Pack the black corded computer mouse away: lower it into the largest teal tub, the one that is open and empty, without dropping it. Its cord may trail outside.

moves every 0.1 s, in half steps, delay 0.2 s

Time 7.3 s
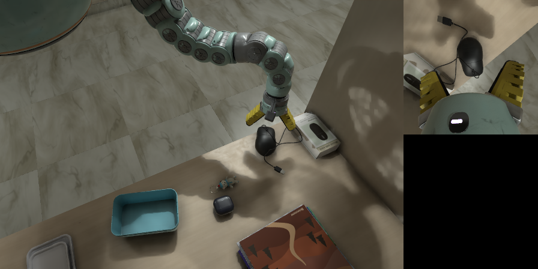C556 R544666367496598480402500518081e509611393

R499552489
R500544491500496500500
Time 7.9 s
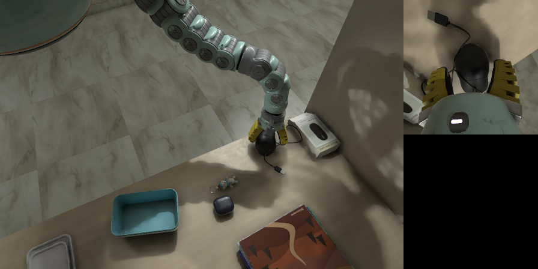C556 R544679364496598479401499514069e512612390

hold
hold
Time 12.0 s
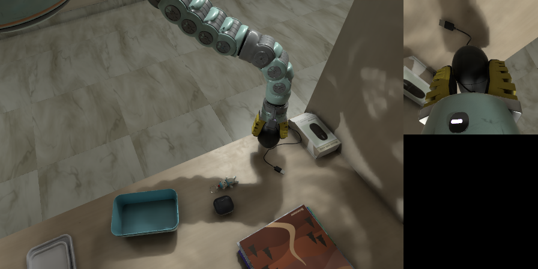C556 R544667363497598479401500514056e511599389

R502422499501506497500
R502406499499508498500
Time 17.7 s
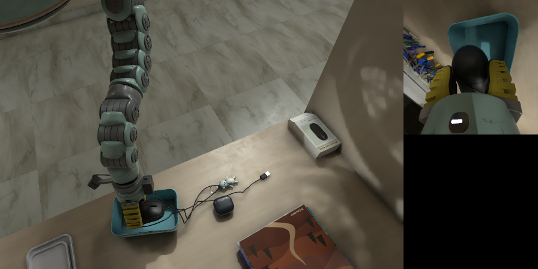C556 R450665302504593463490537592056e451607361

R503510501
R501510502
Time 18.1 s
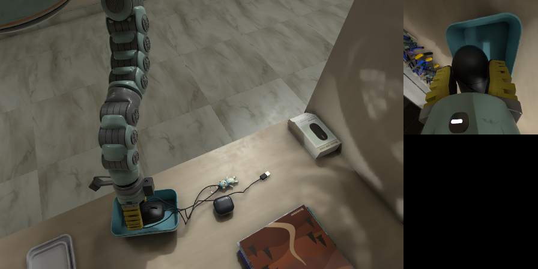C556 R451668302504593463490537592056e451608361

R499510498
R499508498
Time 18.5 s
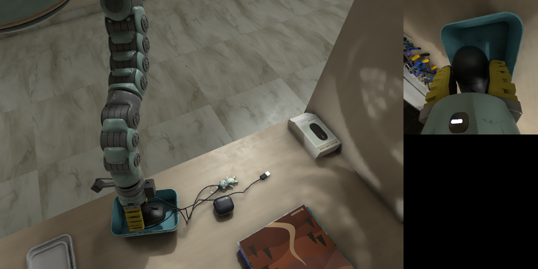C556 R450670302504593463490537592056e451608360

R500512500
R500510500
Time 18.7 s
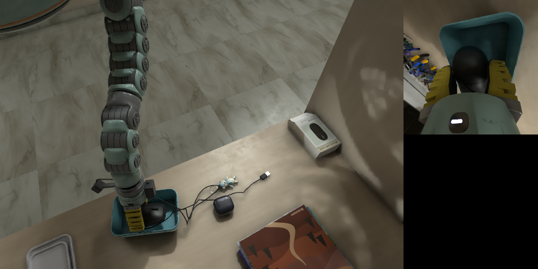C556 R450671302504593463490537592056e450608359

R500510500
R501512502
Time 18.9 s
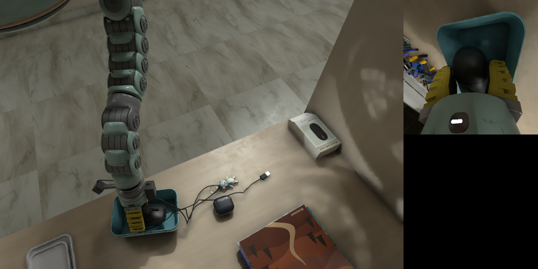C556 R450672302504593463490537592056e450608359

R499514503500500500500
R499512503
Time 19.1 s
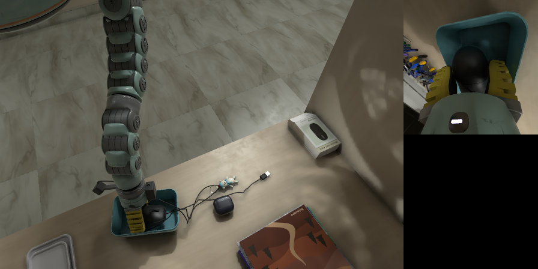C556 R450673302504593463490537592056e450608358

R499510498
R499508498
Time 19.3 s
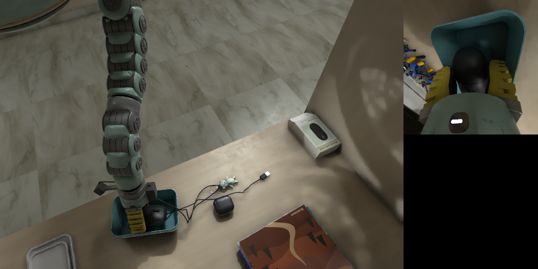C556 R450675302504593463490537592056e450608358

R500508500
hold
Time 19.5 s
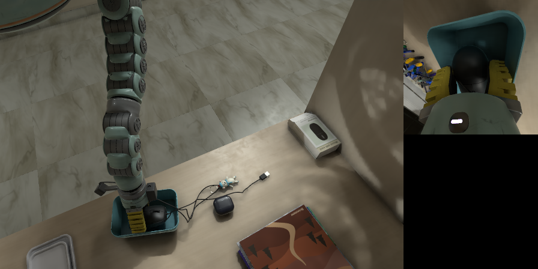C556 R450676302504593463490537592056e450607357

R500500500
hold
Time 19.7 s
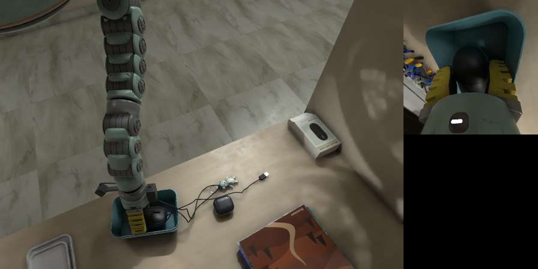C556 R450676302504593462490538592056e450608358

hold
hold
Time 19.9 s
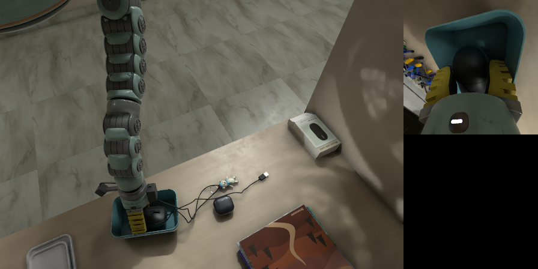C556 R450676302504593463490538592056e450607357

hold
hold
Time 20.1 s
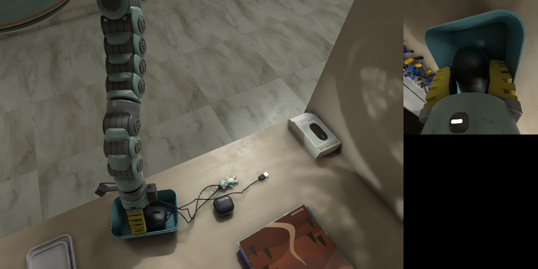C556 R450676302504593463490537592056e450607357

R500500500500500500514
R500500500500500500504
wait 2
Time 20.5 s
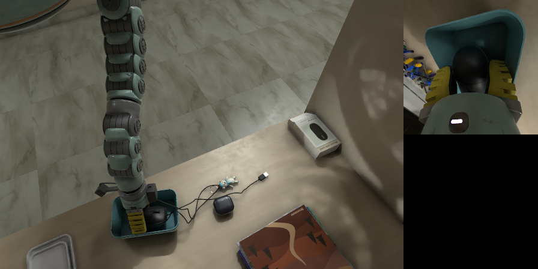C556 R450676302504593463490538592056e450607357

hold
hold
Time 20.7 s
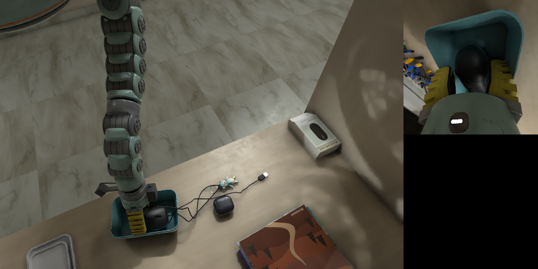C556 R451676302504593463490538592062e450607357

hold
hold
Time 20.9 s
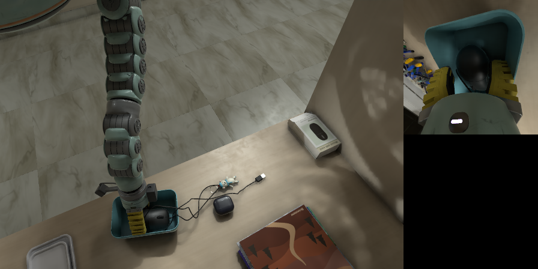C556 R451676302504593462490538592058e450607357

hold
hold
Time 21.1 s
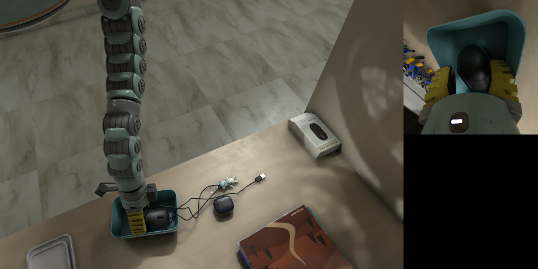C556 R451676302504592462490538592057e450608358

R499498503
R498494505
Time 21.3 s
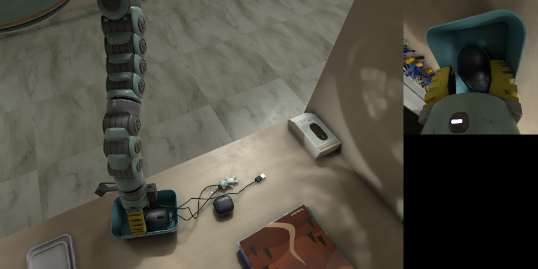C556 R451676302504592462490538592057e450608358

R498486505
R499480503
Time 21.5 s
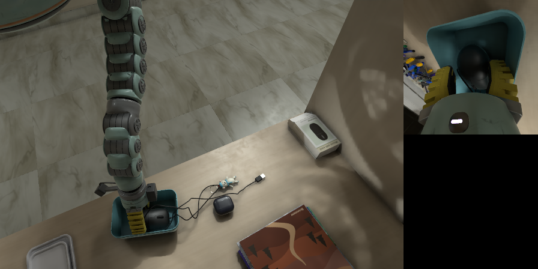C556 R450675302504593463490538592056e450608358

R501472502
R501468506
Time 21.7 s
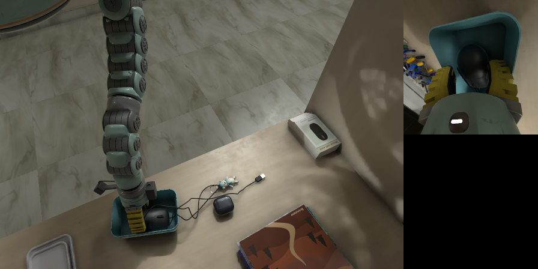C556 R450673302504593462490538592056e450608360

R500462504
R498464505
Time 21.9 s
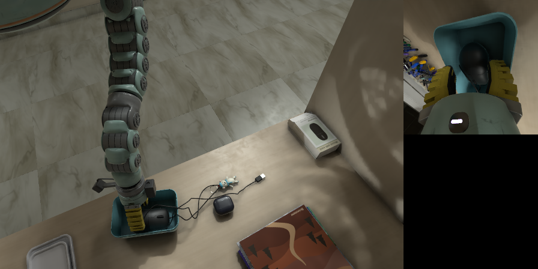C556 R450670303504593463490538592056e451608362

R500478504
hold
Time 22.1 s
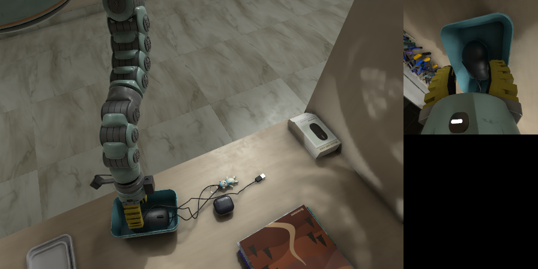C556 R450666304504593463490538592056e451608363

hold
hold
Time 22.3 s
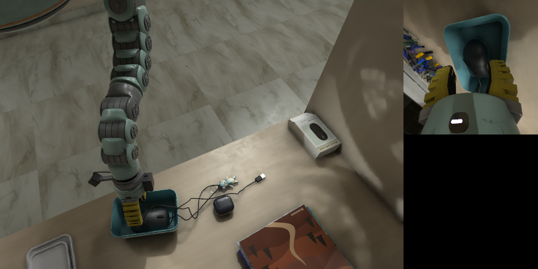C556 R450665304504593463490537592056e451608364

hold
R499478503500500500531
R498454505
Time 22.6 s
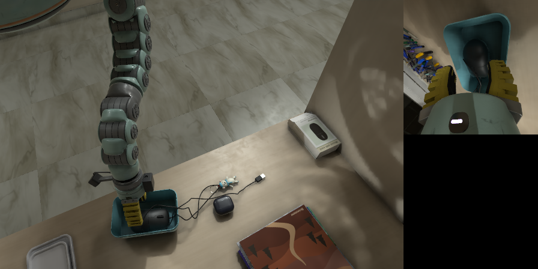C556 R450665304504593463490537592056e451608364

R498438508
R499438510
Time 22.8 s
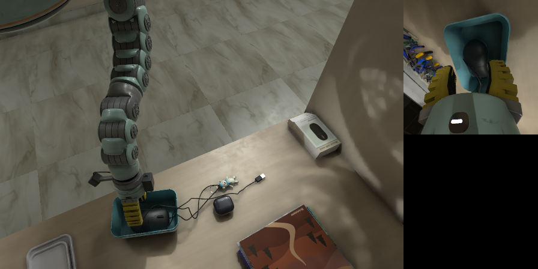C556 R450662304504593463490538592056e451608365

R500448509
R503460505
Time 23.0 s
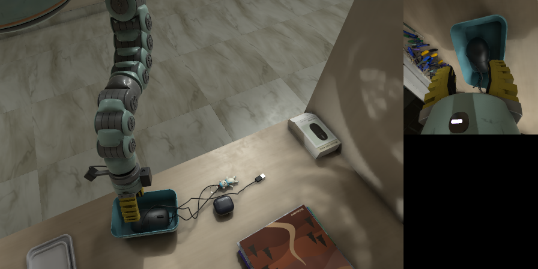C556 R450656305504593462490538592059e451606366

R502478503
hold
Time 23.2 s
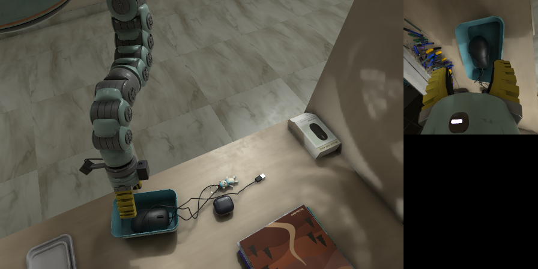C556 R450651306504593462490538592075e451605366

hold
hold
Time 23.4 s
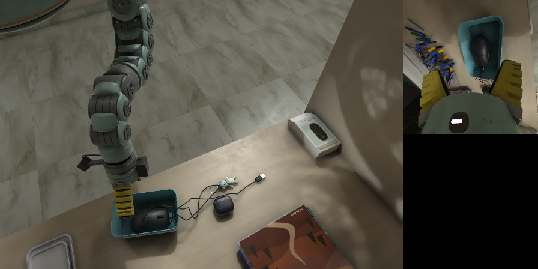C556 R450649306504593462490538592087e451605366

hold
hold
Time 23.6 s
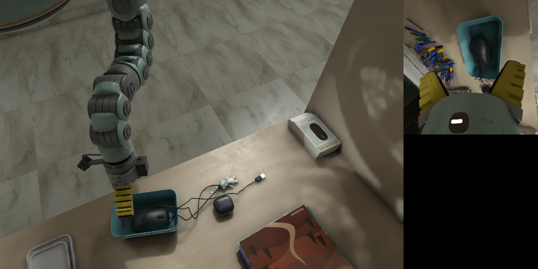C556 R450649306504593463490538592087e451605366

hold
hold
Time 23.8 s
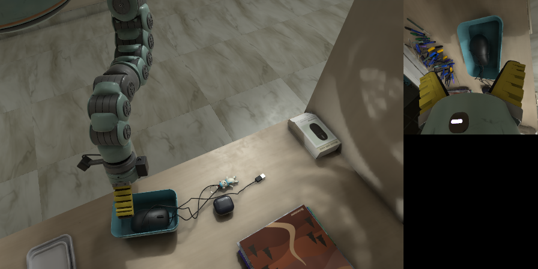C556 R450649306504593463490537592087e451605366

hold
hold
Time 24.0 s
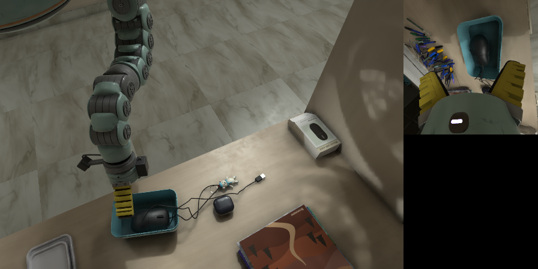C556 R450649306504593463490537592087e451605366

hold
hold
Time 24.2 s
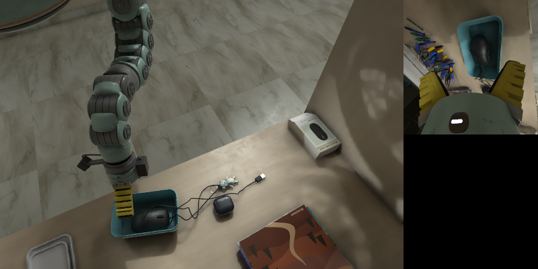C556 R450649306504593463490537592087e451605366

hold
hold
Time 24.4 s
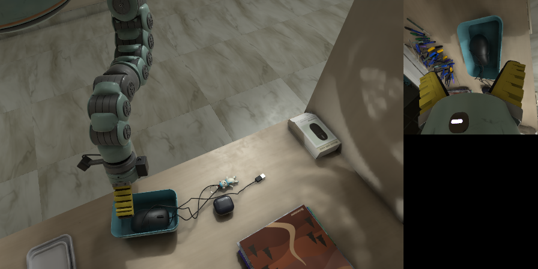C556 R450649306504593463490537592087e451605366

done
